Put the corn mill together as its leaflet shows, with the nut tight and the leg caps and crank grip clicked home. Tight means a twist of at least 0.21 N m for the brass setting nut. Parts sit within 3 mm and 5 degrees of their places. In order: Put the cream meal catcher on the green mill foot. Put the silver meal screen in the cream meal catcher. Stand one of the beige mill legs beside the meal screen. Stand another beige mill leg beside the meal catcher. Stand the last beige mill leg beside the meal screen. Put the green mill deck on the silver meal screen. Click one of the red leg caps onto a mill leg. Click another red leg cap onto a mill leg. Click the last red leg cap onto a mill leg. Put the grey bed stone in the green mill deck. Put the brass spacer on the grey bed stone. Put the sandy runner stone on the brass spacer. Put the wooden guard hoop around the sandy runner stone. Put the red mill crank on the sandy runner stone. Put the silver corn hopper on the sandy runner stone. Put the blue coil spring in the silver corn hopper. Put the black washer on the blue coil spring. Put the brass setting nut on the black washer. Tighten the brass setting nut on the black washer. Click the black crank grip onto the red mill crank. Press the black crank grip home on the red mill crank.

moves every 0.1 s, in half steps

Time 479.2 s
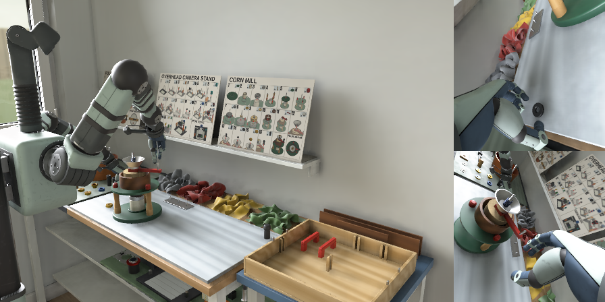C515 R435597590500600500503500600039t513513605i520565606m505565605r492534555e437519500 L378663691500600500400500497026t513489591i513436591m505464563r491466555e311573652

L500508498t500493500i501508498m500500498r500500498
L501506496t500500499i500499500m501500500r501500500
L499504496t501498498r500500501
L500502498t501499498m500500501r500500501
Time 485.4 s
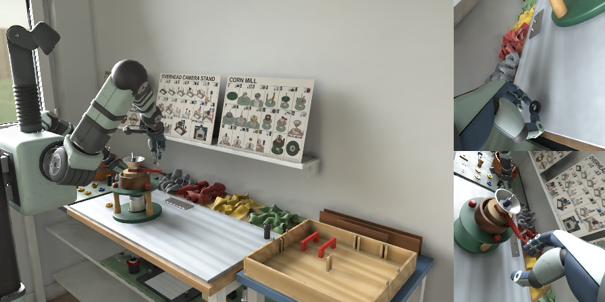C515 R435597590500600500503500600039t513513605i520565606m505565605r492534555e437519500 L378661691500600500400500497009t514477590i515447591m505463557r492465550e312573652

L500474498
L501474496
L501472496
L501466494
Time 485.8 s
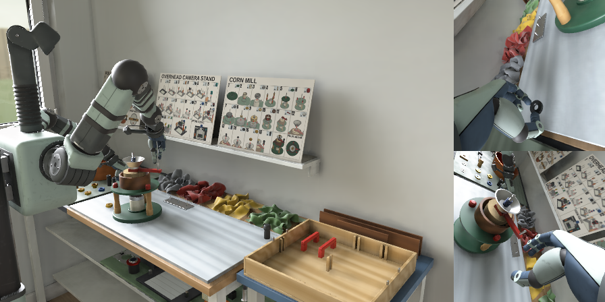C515 R435597590500600500503500600039t513513605i520565606m505565605r492534555e437519500 L378656691500600500400500497009t514477591i515447591m505463557r492465551e310569652

L503456493
L503444491
L502432489
L504418487
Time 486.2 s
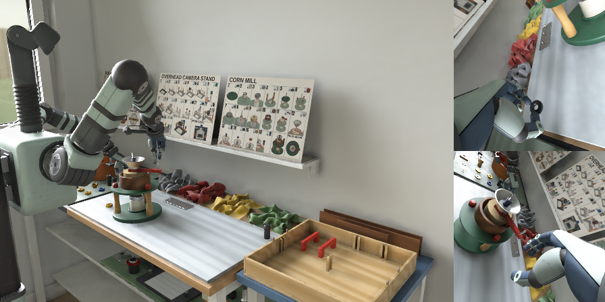C515 R435597590500600500503500600039t513513605i520565606m505565605r492534555e437519500 L379644690500600500400500497009t514477591i515447591m505463557r492465551e307563650

L504412487
L506408485
L506404485e490462486
L503408483
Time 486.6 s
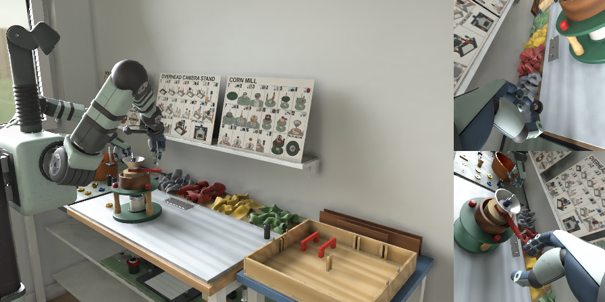C515 R435597590500600500503500600039t513513605i520565606m505565605r492534555e437519500 L380625687500600500400500497009t514477591i515447591m505463557r492465551e304554647

L505410481
L508410476
L515414469
L521422456
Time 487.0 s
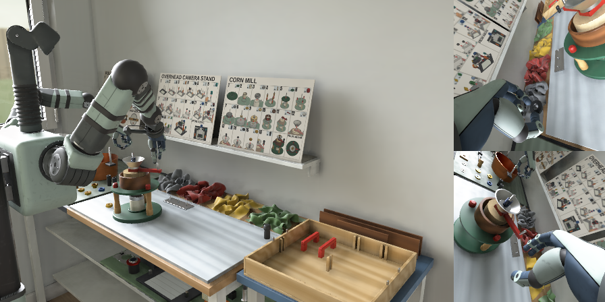C515 R435597590500600500503500600039t513513605i520565606m505565605r492534555e437519500 L382608682500600500400500497009t514477591i515447591m505463557r492465551e302546643

L525432443
L529444430
L530456422
L531466420
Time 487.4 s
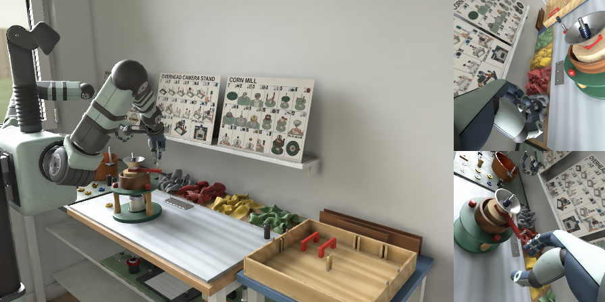C515 R435597590500600500503500600039t513513605i520565606m505565605r492534555e437519500 L388597668500600500400500497009t514477591i515447591m505463557r492465551e301539639

L533470418t500497498i500503499e509482490
L535472415e513482492
L532474414e516480489
L532478414i501504499
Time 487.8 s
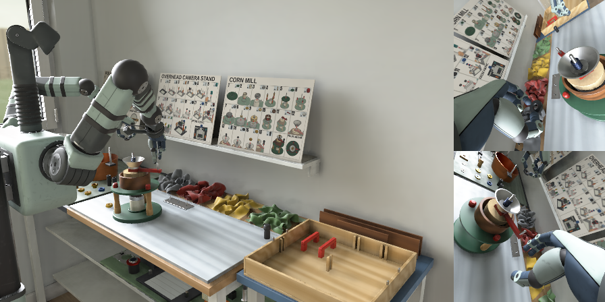C515 R435597590500600500503500600039t513513605i520565606m505565605r492534555e437519500 L395592651499600500400499497009t514476590i515447592m505463557r492465551e303535637

L534484413t500498499r500500499
L534494411m500500499
L534504413
L532508422
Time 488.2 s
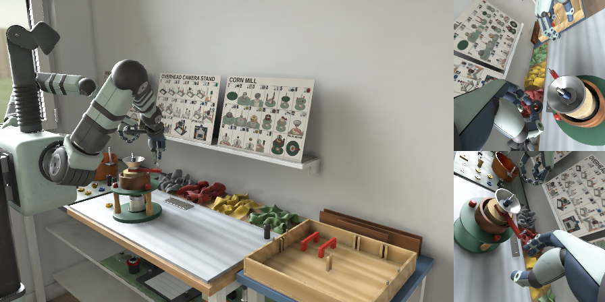C515 R435597590500600500503500600039t513513605i520565606m505565605r492534555e437519500 L403591633499600500400499497008t514476591i515447592m505463556r492465550e309530634

L527512431
L520514446m500500501
L514518461r500500501
L507520479
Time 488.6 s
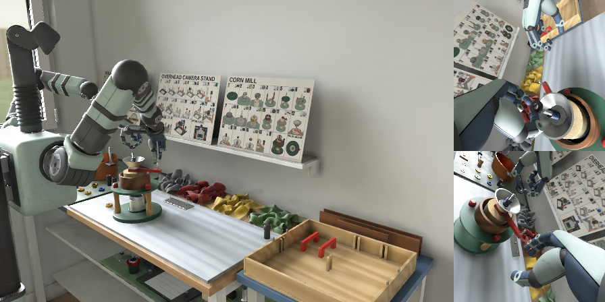C515 R435597590500600501503499600039t513513605i520565606m505565605r492534555e437519500 L407595624499600500400499497008t514476591i515447592m505463557r492465550e315527632

L501520492
L498516498
L496512501
L496508501
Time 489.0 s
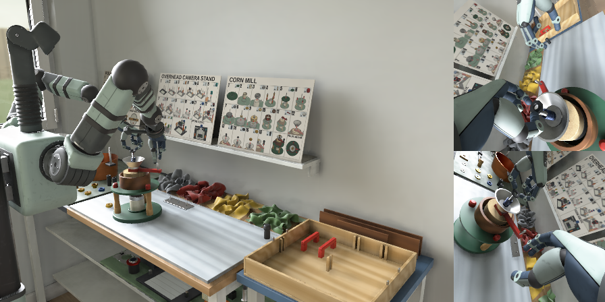C515 R435597590500600500503500600039t513513605i520565606m505565605r492534555e437519500 L407598623500600500400500497008t514476591i515447592m505463557r492465551e316528633

L498506498
hold
hold
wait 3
L496500501
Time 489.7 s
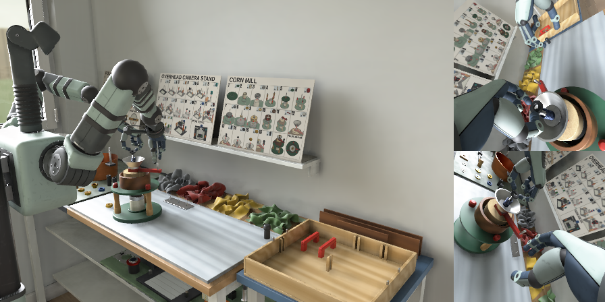C515 R435597590500600500503499600039t513513605i520565606m505565605r492534555e437519500 L407599623500600500400500497008t514476591i515447592m505463557r492465551e316529633

hold
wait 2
L498500500
L498498502
L497498505
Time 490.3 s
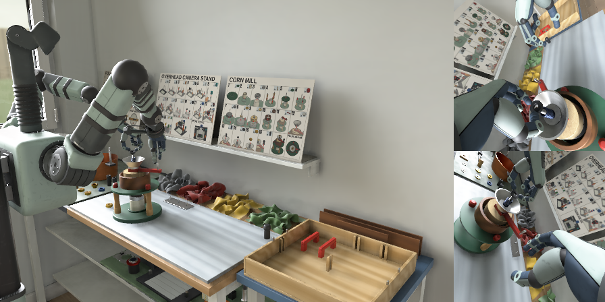C515 R435597590500600500503499600039t513513605i520565606m505565605r492534555e437519500 L407599624500600500400500497008t514476591i515447592m505463557r492465551e316529633

L497498505
L499498504
hold
hold
